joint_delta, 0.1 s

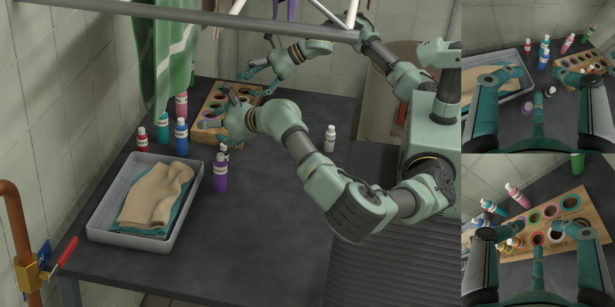R joints 109 46 -83 124 -146 93 15, 563 -154 115, 80 18 -57, -40 -54 -74, 51, tips 0 -34 147, 29 16 147, -29 17 146. L joints 134 58 -109 112 -102 51 -31, 567 205 182, 74 -46 -49, -11 -80 59, 53, tips 0 34 146, 30 -17 146, -30 -17 147. Torso joints 11. Base. Camera 225 1485 1027, 19 -80 -57, -97 -25 3

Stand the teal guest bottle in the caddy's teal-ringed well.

R441568555477530406515501t500500500i499500500m501499501 L465468509480469458648501t500500500i500500500m500500500 B500500500
